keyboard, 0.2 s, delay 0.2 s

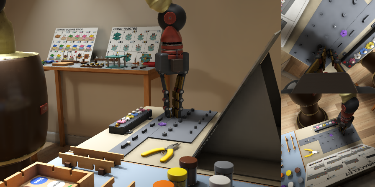R 90 263 978, 0 100 0, -95 0 -30, 15. Camera 287, 0 21 98, 100 2 0

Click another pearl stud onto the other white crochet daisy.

> x15
